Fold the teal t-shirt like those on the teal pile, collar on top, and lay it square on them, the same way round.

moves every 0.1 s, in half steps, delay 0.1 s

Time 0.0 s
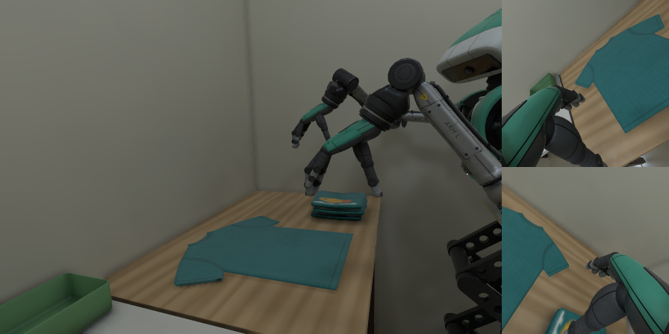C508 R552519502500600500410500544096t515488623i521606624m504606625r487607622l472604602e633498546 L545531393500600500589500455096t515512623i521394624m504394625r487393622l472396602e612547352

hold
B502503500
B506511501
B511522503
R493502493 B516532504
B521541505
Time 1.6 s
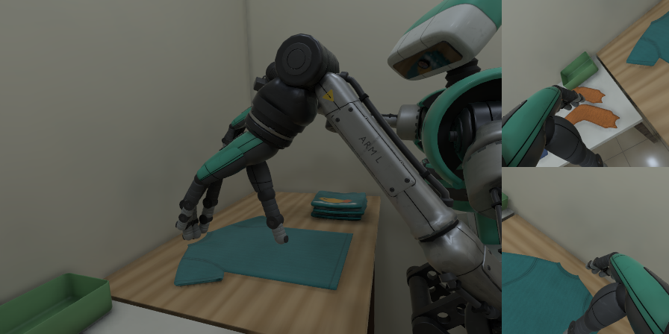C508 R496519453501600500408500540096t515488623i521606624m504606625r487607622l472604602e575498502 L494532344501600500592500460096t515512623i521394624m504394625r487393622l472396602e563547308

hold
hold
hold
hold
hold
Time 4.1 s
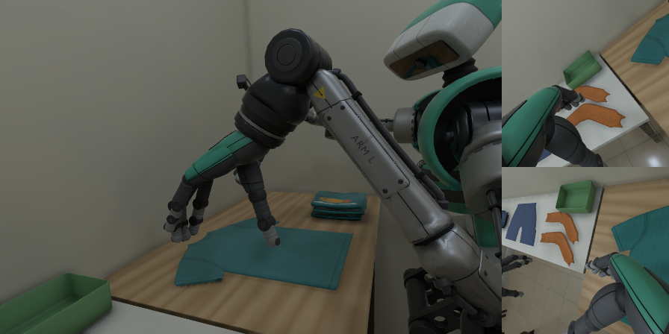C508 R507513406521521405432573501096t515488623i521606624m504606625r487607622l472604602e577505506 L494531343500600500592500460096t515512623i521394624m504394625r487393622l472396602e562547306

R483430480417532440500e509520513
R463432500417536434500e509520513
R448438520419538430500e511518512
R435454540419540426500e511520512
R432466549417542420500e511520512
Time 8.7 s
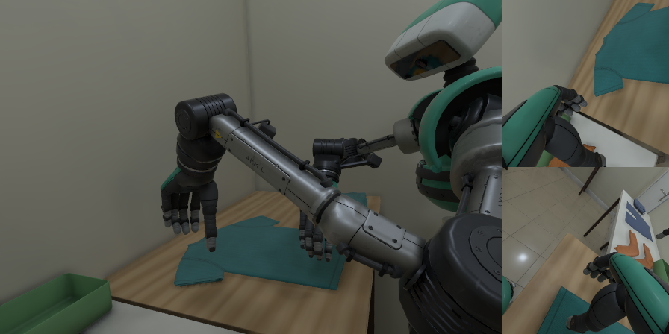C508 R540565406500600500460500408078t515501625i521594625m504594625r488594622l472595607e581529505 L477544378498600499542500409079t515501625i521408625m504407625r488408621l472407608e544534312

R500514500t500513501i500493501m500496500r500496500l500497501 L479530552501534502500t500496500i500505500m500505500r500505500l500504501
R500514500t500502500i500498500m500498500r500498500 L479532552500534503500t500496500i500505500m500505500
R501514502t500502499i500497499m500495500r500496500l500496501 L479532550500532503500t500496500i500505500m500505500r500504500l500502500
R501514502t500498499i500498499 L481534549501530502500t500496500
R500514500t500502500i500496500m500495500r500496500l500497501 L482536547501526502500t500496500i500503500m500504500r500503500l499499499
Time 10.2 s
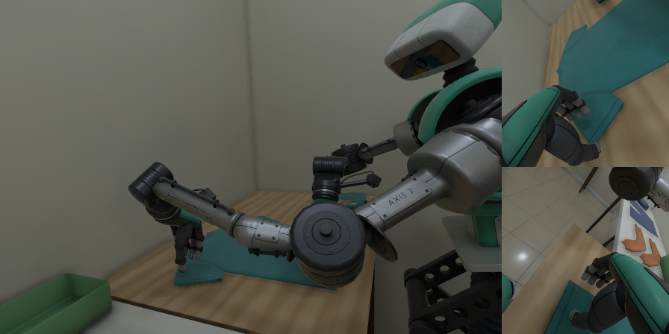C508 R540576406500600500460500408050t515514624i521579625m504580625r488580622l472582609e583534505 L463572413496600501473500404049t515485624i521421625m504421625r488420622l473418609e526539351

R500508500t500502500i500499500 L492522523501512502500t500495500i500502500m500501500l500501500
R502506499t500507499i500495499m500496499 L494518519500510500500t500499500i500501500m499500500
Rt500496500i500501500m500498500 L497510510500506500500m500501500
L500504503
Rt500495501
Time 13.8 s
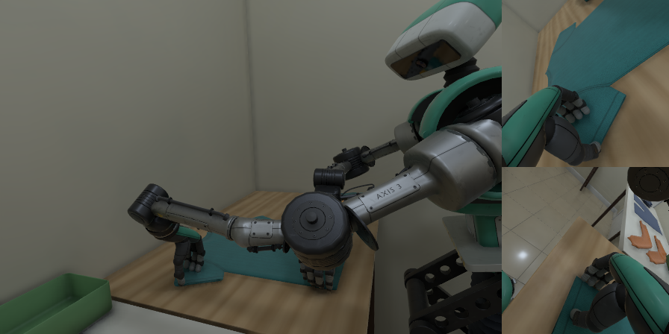C508 R540583406500600501460501408047t515515624i521578625m504577625r488579622l472580609e584537505 L462582418495600503463501407047t515484624i521422625m503422625r488422622l472420609e525538358

R500506503497498500500r500495500l500496500 L500508500505502496500t500499500m501500500r500504500l500504500
R501506504t501512499i500494500m500497500r500494500l500494500 L501508502t500488499i500506499m501503500r500506500l500506500
R502506506t502525495i500488498m501493499 L502508503t501475495i499513498m501507499
Rt503537489i500481496m501489498r500497500 L502508506499500498500t503462488i499520495m500511497l500503500
R502506503t504535487i500481495m501488497r500495500l500496500 L502506506t504466487i499520495m500512497r500505500l500505500
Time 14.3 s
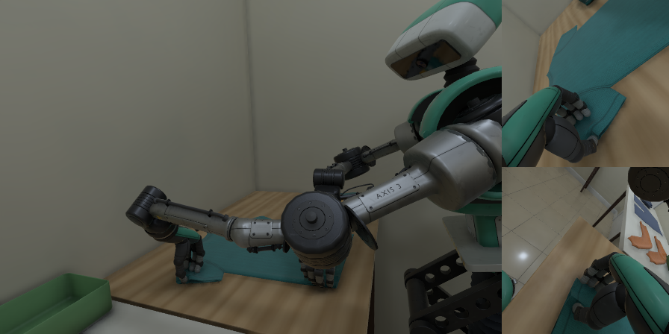C508 R541583407500600500461500408017t516537620i521566624m504572624r488573622l472575609e585537506 L462583419497600504463503407016t516462620i520434624m504429624r488427622l472425609e525538359

R502504503t502520492m500490498r500493500l500493500 L502504503t502482493m500510498r500507500l500507500
R504502505t501508498i499490498m500492499r500492500l500492500 L502504503t501493499i500509498m500507500r500508500l500508500
R504504505t500503500i499492498m500496500r500493500l501493500 L504504505t500497501i500508499r500506500l500506500
R502506506t500504499i499490498m500496500r500494500l501494500 L504506505t500496500i500509498m500503500r500506500l500505500
R502506506t500502500i500491498m500496500r500495500l500495500 L502508506t500499500i500508498m500503500r500505500l500505500
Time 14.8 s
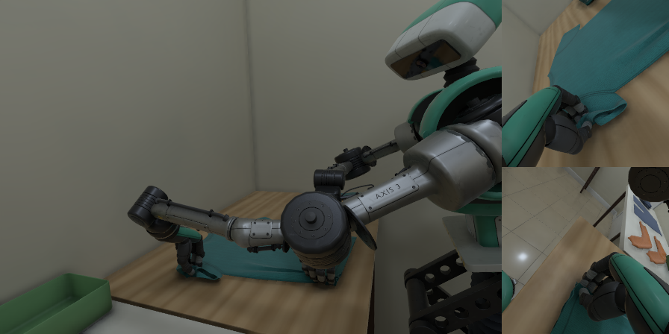C508 R541583408500600499461499408000t517548618i520562623m504563623r488563622l473565609e586537507 L462583420497600505463503407000t517453618i520439624m504438623r488437622l472435609e525538359

R502506506t501507497i500489497m500495499 L502508506t500496499i500509498m500504500r500504500l500504500
R502508506t501507498i500489497m500495499r500497500l500498500 L502508506t500496499i500508498m500503500
R502506506t502516492i500484494m500492497l500498500 L504508505t502486494i500513496m500505499r500502500l500502500
R503506508t502518491i499483494 L504508505t502482492i499515495m500506498r500502500l500502500
R503508508t502519490i499481493m500491497r500498500l500498500 L501508504t503479489i499517493m500507497
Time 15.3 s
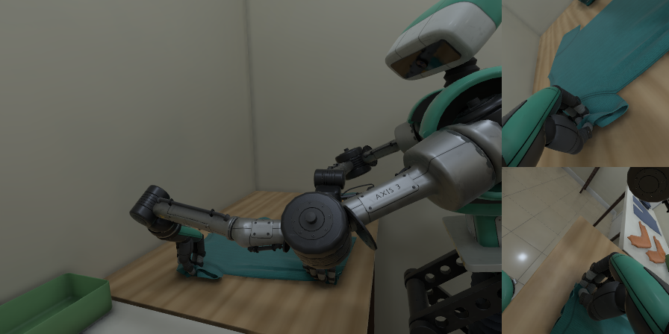C508 R542583409499600499461499408000t517548618i521561624m504560624r488559622l472560609e587537508 L463583421497600505463503407000t517454619i521440624m504441624r488442622l472440609e525539360

R502506506t502519490 L501508504t503478488i499518493m501507497r500502500l501502500
R500506507t503519489m501491497l500498500 L502508506t503478488i500520492m501507497r500502500l501502500
R501508509t503520489i500479492r500498500 L502508506
Rm501491497l500498500 L502508503t503478488m500507497r500502500l500502500
R501506504i499478492r500498500 Lt502477487m500507497
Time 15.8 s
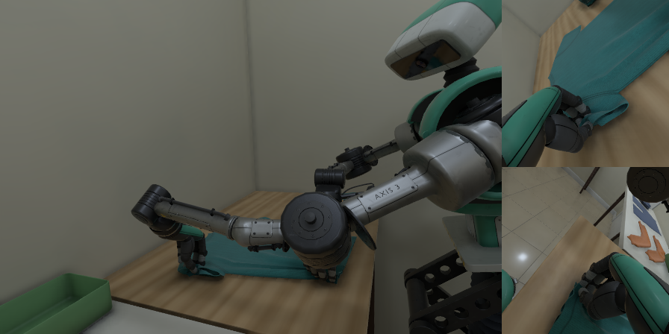C508 R542583410499600499460499408000t518548619i523561625m504557624r488556622l472558609e588537509 L463582422497600505463503407000t518453620i524440625m505444623r488444622l473442609e525539360

Rt502521488 Li496520492
Rm500493497r500498500l500499500 Lr500501500l500501500
Rt502522488i496478491m500492497l500498500 Li496521492m500507498
Rr500498500 Lt502477487r500501500l500501500
Rm501493497 Li497522491l500501500
Rt502523487i496477491m501493497r500498500l501499500 Lt503475486m501507497r500502500l500502500
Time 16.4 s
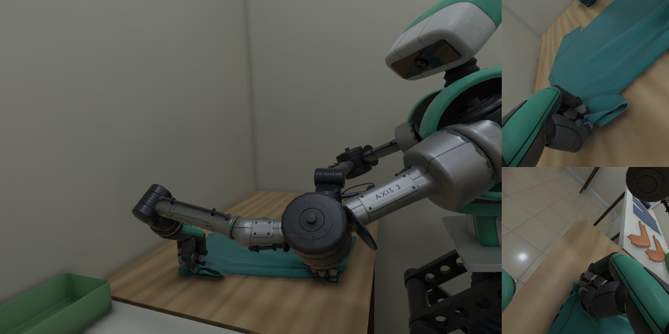C508 R542583410500600499460499408000t518549619i523561626m503554624r488554622l472555609e588537509 L464582422497600505463503407000t517453620i522441625m504446624r488446622l472444609e525539360

Li498523491
Ri498476491l500499500 Lt504475486
Ri502475490m501493496l500499500 Lm501508496
Rt503524486m501492496 Lt502475486i491519492r500501500l500501500
Rr500499500l500499500 Li490517492m500509496
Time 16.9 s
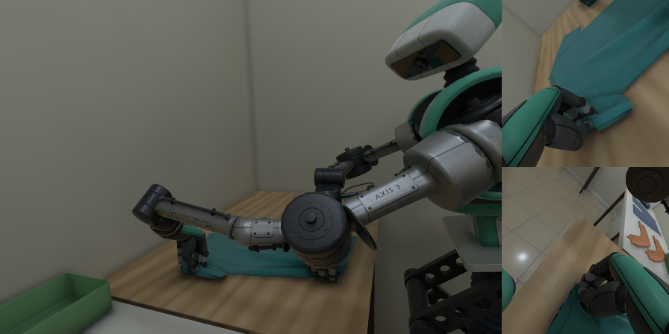C508 R542582410500600499461499408000t517549620i518561626m504553624r488552622l472554609e588537509 L464582422497600505463503407000t518452620i530445625m504445624r488448622l472446609e525539360

Rm501493497
Lt502475485i490519491r500501500l500501500
Li489518492
Lr500501500l500501500
Lt502475485
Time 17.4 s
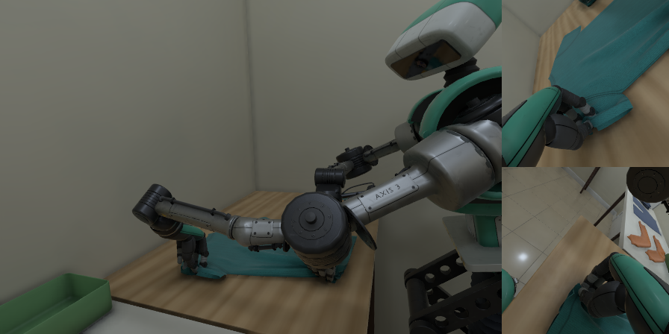C508 R542582410500600499461499408000t517549620i516561626m503553624r488551622l472553609e588537509 L464582422497600505463503407000t517451620i528444625m503447624r488449622l472448609e525539360

Li493521490
Lm502508496
hold
Li498524490m502510496
hold
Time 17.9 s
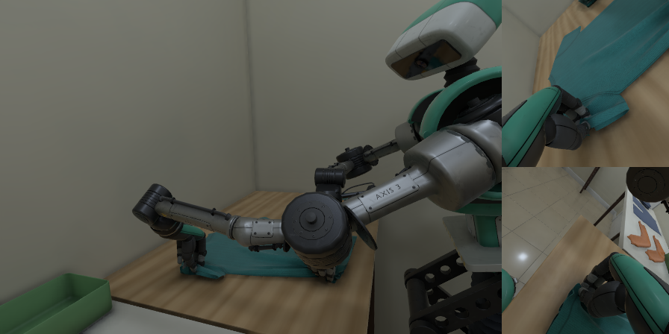C508 R542582410499600499461499408000t517549620i516561626m503553624r488551622l472553609e588537509 L464582422497600505463503407000t514450620i521442626m503444625r488450622l472448609e525539360

hold
Lt506475485i498524489r500501500l500501500
hold
R498506501 L498508501
R500502500 L501500502
R500498500500500500500 L502492503m501512494
R500492497 L503480508498500501500
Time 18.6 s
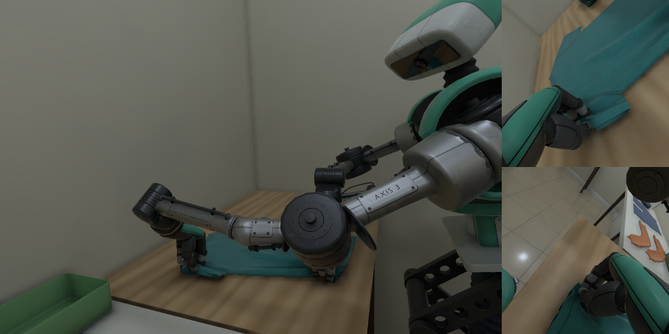C508 R542582410500600499461499408000t517549620i516561626m503553624r488551622l472553609e588537509 L464582423497600504463503407000t515451620i524442626m503444626r488451622l472449609e525539360

R500484497498500501500 L505470511
R502480496 L507468510498502501500t505474485
R500480497497500502500i503474490 L508468511498502501500
R500480497496500501500 L509468516498500501500
R502480499t502524486 L510468517497500502500
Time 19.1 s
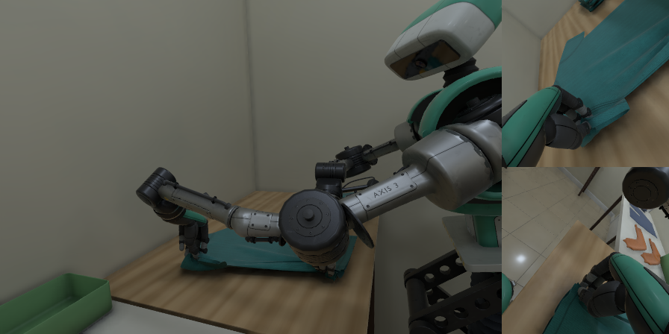C508 R542578409499600496461496408000t520550620i523561627m504552623r488551622l472553609e588536509 L466573426496600503462501407000t515450620i524442626m503444626r488451622l472449609e524537360

R502478499496500501500m501493497r500499500l500499500 L511468519
R503478500 L512468521497502502500
R504480502495500504500t500523486 L513472525497502502500
R504478505492500503500t500524486i494474489r500499499l500499500 L514474527497500502500
R505480506491500504500m500493496 L517476530497500502500
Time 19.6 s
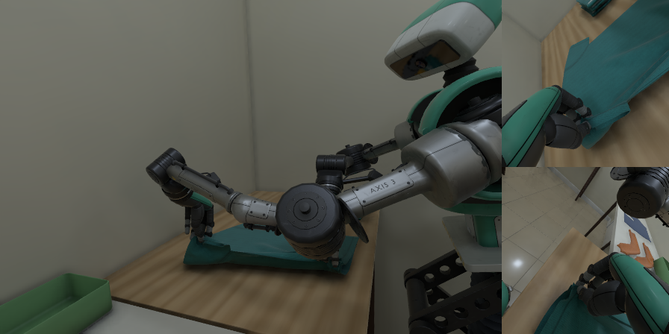C508 R543572409497600492461491408000t520550620i525561627m504552624r488550622l472552609e589535511 L469565432493600500461497408000t515450620i524442626m502444626r488451622l472449609e524536363

R505480506491500504500 L517478530495502504500
R505482506492500503500i494473488m500492496r500499500l501499500 L516482528495502504500
R504482505494500502500t500524485 L514484529497500502500
R502484506494500502500 L514486527497500502500
R505486506494500502500 L512488523497502502500
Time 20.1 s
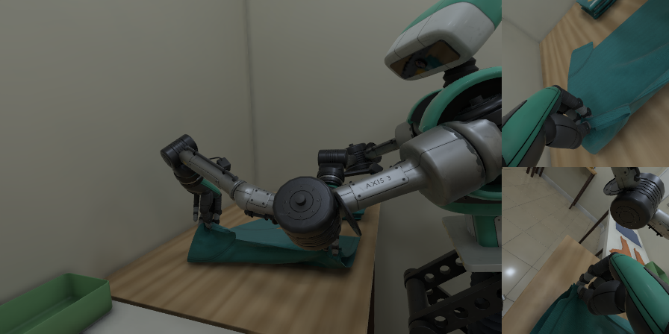C508 R543567411494599485461484409000t520551620i524561627m503550623r488549621l473551609e593534515 L473560439491599496461493408000t515450620i524442626m502444626r488451622l472449609e523534367

R505488506494500502500 L510490520
R504492505 L509492516498500501500
R501496502498500501500 L506494508
hold
hold
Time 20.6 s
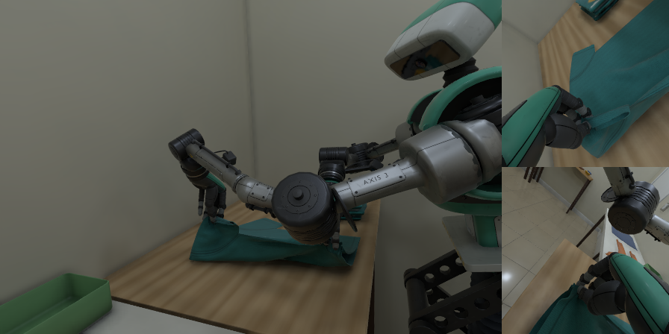C508 R544565412492598482461480410000t520551620i524561627m503550623r488549621l473551609e595534516 L475559443490599494460491409000t515450620i524442626m502444626r488451622l472449609e523533370

L500500500
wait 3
R504500505498500501500 L505502506
R507502510494500502500 L509504516498500501500
R509504516492502503500 L511504522
R510506517492502503500 L512504526498500501500
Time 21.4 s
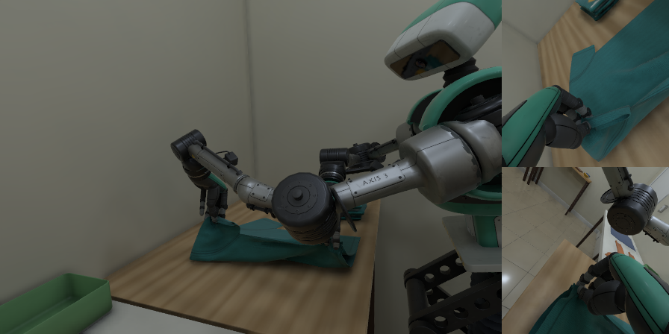C508 R545565414491597479461477411000t520551620i524561627m503550623r488549621l473551609e599535518 L476559446489599494460490409000t515450620i524442626m502444626r488451622l472449609e523533371

R511508519492500503500 L513508528497500502500
R512508521492500503500 L516508528
R511510522491500504500 L516510528498500501500
R512510521491500504500 L515512531498500501500
R512512521490500503500 L516516533497500502500
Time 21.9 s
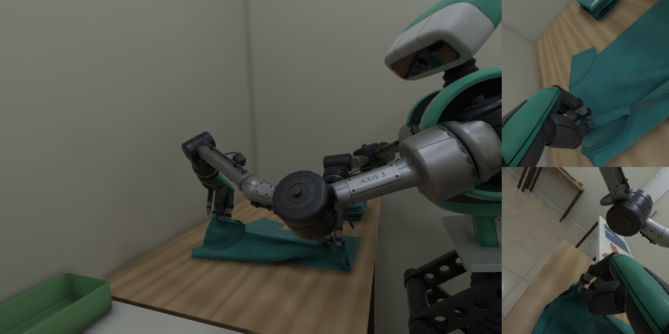C508 R548568419487595471462468413000t520551620i524561627m503550623r488549621l473551609e609536523 L480562454488599492461488409000t515450620i524442626m502444626r488451622l472449609e525533376

R512514521488500504500 L515518531
R512518521489500505500 L514522529498500501500
R511520519491500504500 L514526527498500501500
R509520516492500503500e530496510 L514526522498502501500
R508520514492500503500e527496507 L511528519498500501500
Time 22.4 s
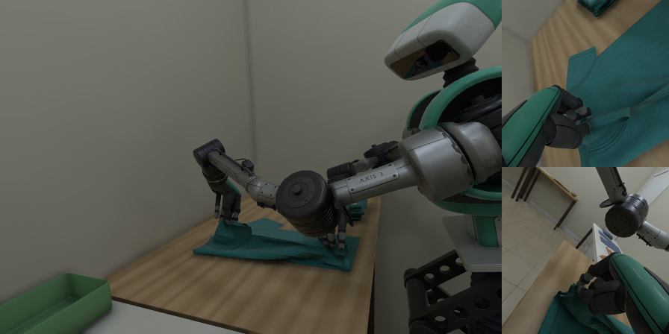C508 R551572424483591462463459416000t520551620i524561627m503550623r488549621l473551609e620536527 L484569461487599489460485409000t515450620i524442626m502444626r488451622l472449609e527535382

R508522511492500503500e526502506 L510530517498500501500
R508522511492500503500e524504502 L509530516498500501500
R507520510492500503500 L508528514498500501500
R504516509494500502500 L508522514498500501500
R505516506494500502500 L505522511
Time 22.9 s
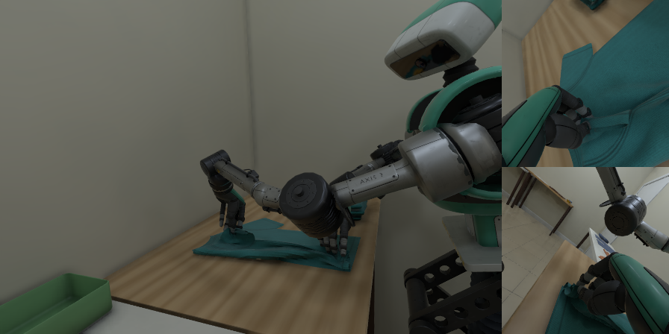C508 R553578427481588456465452420000t520551620i524561627m503550623r488549621l473551609e626537528 L486576465486598488460483410000t515450620i524442626m502444626r488451622l472449609e529536385

R504512505 L504518509
R502508503498500501500
L501502502
hold
hold
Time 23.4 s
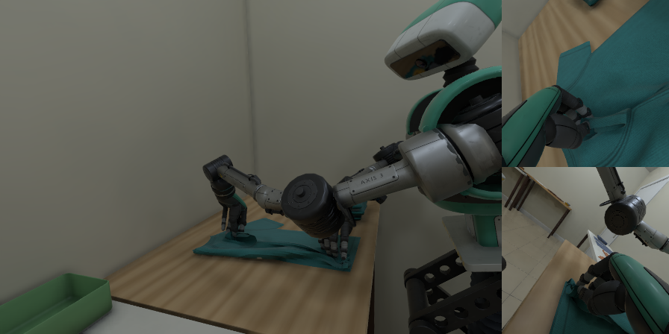C508 R553580427480587455465450420000t520551620i524561627m503550623r488549621l473551609e628538527 L486579467486598488461483410000t515450620i524442626m502444626r488451622l472449609e529537386

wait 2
R500496493502500499500 L499492491
R497492485506500498500 L495484484
R494488482509500496500 L492480479502500499500
R493486480509500496500 L490478475
R492488479511500495500 L490476473503500498500
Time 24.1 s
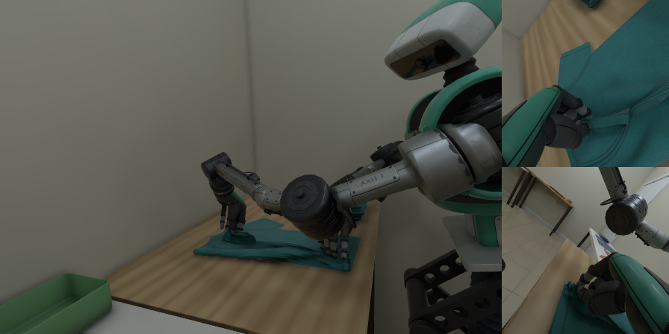C508 R552578425482589459464455418000t520551620i524561627m503550623r488549621l473551609e622538527 L485576463487598488461484410000t515450620i524442626m502444626r488451622l472449609e528537382

R492488476514500495500e454494491 L490474470
R491486474514500495500 L489476468503500498500
R488486474514500495500 L487476465503500498500
R487490472515500494500 L486480463503500498500e490494470
R489492471515500494500 L485482462503500498500
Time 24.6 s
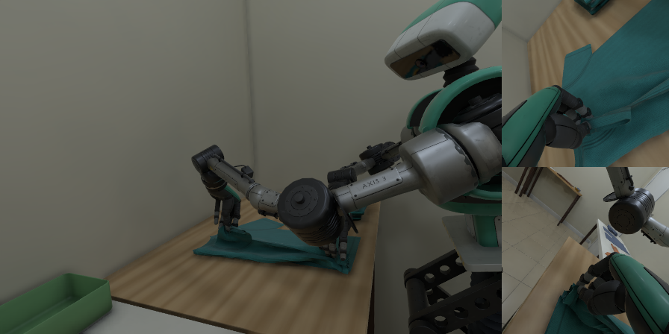C508 R550575418487595470462467413000t520551620i524561627m503550623r488549621l473551609e609538523 L482569455488599491460487409000t515450620i524442626m502444626r488451622l472449609e526537375

R490494470515500494500 L485488459503500498500
R489498471515500494500 L485494456505500496500
R488502469514500495500 L483500456505500496500
R488504469514500495500 L482504459504500499500
R489506471514500495500 L483508460506500498500
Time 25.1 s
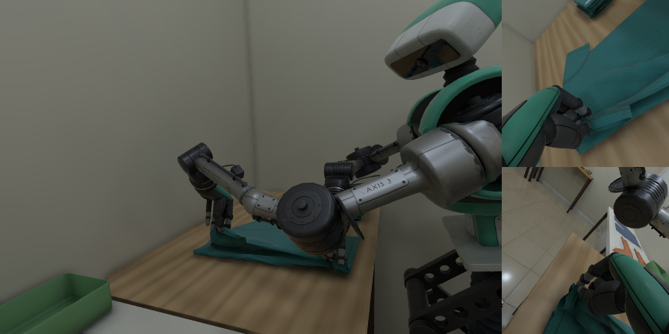C508 R547575411493598484461482410000t520551620i524561627m503550623r488549621l473551609e595538514 L478567444490599496460492409000t515450620i524442626m502444626r488451622l472449609e525538367

R490510473511500495500 L485512459505500496500
R491512474509500496500 L483512460503500498500
R491510477510500497500 L486512463503500498500
R492510479510502497500 L485514466503500498500
R493510480509502496500 L488514469503500498500
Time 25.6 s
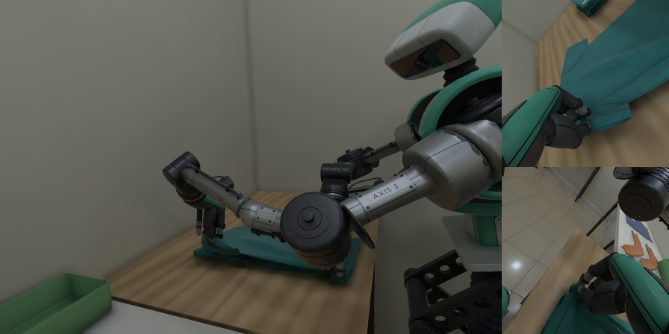C508 R544578404497600494460493408000t520551620i524561627m503550623r488549621l473551609e586538506 L473571433493600500460497408000t515450620i524442626m502444626r488451622l472449609e526540360

R494508482508500497500 L491512474
R497506485506500498500 L492510479503500500500
R499504491 L495506489
hold
L500498500
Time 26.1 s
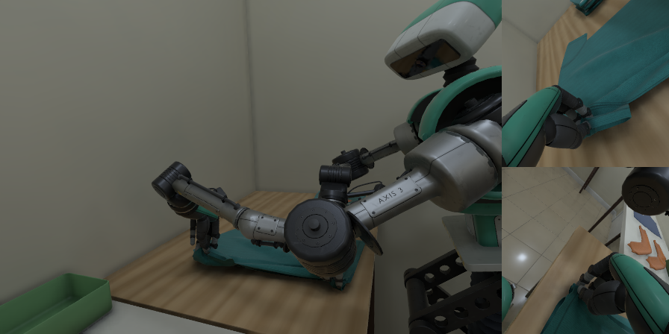C508 R543580401499600500460499409000t520551620i524561627m503550623r488549621l473551609e583538502 L471573428493600502460499408000t515450620i524442626m502444626r488451622l472449609e526541358

hold
hold
hold
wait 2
R500504500502498499500
R500508500
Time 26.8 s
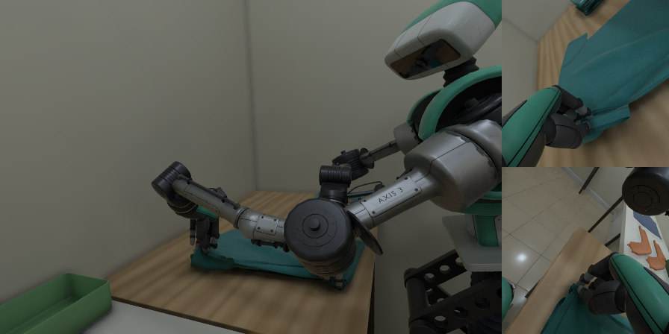C508 R543580401500600500460500408000t520551620i524561627m503550623r488549621l473551609e583538501 L471573428493600502460499408000t515450620i524442626m502444626r488451622l472449609e526541358

R500510500
R500508500t500524486
R499506496t499516492i496478491m501497498r499502500l499502500
R497504490t497499500i497488495m501502500r499506500l499506500
R496502488t496483504i498498498m501510502r500511500l500509500
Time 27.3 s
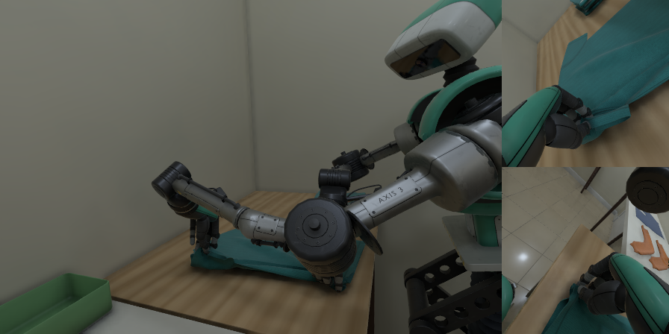C508 R542582400500600500461500408000t519551620i522562627m503551624r487551621l472553609e582539500 L471573428493600502460499408000t515450620i524442626m502444626r488451622l472449609e526541358

R496502491t496484505i499495498m501506502r500507500l500506500
R496502491t495478504i499500498m501511501r500509500l499508500
R497500492t497486502i499501499m500504500r500503500l500504500
R497500492t498483500i500508500m500508500r500508500l500508500
R497500492t499490500i500503500m499501500r500503500l501504500
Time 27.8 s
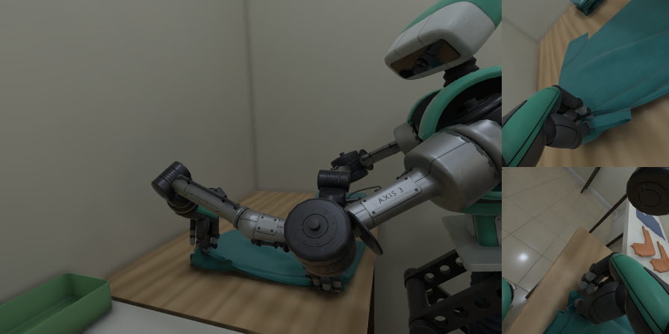C508 R541582397500600500460500408019t514528625i521561625m504563625r487562621l472563609e581539498 L471573428493600502460499408000t515450620i524442626m502444626r488451622l472449609e526541358

R497500490t499487500i500508501m500506500r500507500l500508500
R497500490t500493500i500504500m500503500r500504500l500504500
R496500491t500489499i500509500m500509500r500509500l500509500
R496500491t501495499i500504500m500504500r500504500l500504500
R496500491t501492499i500508500m500508500r500508500l500508500
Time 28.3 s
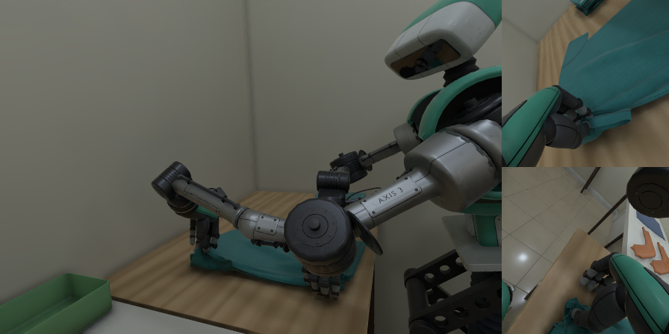C508 R540582395500600500460500408043t514513624i521571625m504571625r487572621l472574609e579539495 L471573428493600502460499408000t515450620i524442626m502444626r488451622l472449609e526541358

R497500492t501494499i500506500m500506500r500506500l500506500
R499500496t501496500
Rt501499500
Rt501505501i500501500m500501500
Rt500506501
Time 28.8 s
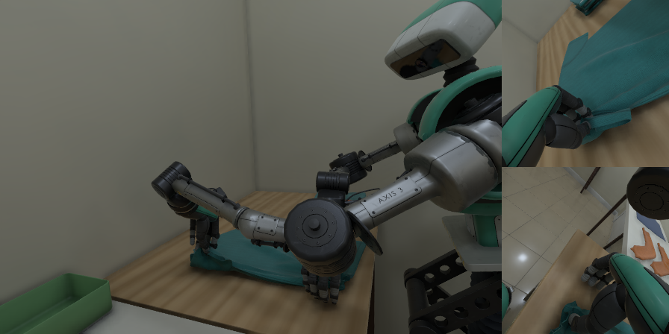C508 R540582394500600500461500408053t515509623i521577625m504577625r487578621l472580609e579540494 L471573428493600502460499408000t515450620i524442626m502444626r488451622l472449609e526541358

Rt500507501
Rt500506501
hold
Rt500504500
hold
Rt500502500
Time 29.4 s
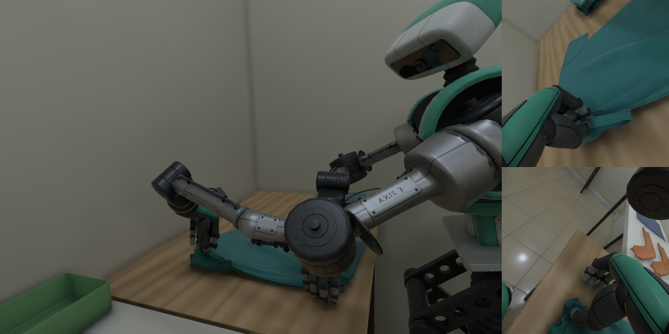C508 R540582394500600500460500408045t515517625i521577625m504578625r487578621l472580609e579539495 L471573428493600502460499408000t515450620i524442626m502444626r488451622l472449609e526541358

hold
Rm500499500
R500496500
R500492500499500498500i500499500r500499500l500499500
R500490500m500499500
R500490500t500502500i500497500m500497500r500497500l500497500
R500488500t500505499i500498500m500499500r500494500l500495500
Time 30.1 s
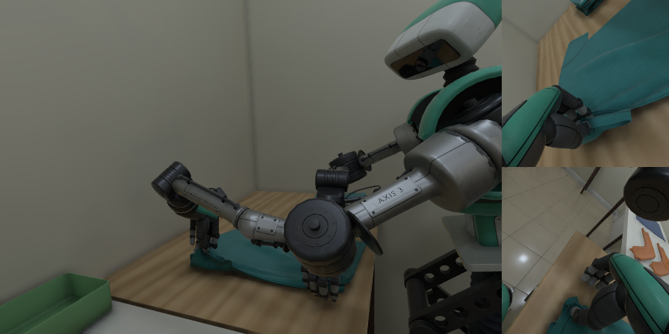C508 R540581394501600500460500408042t515518625i521576625m504576625r487577621l472578609e578539495 L471573428493600502460499408000t515450620i524442626m502444626r488451622l472449609e526541358

R500486500t500501500i500499500m500499500r500499500l500499500
R502486499t500504500i500496500m500495500r500496500l500496500
R502488499t500504500r500496500l501495500
R499490498i500496500m500495500
R499492498t500504500i500496500m500495500r500496500l500496500
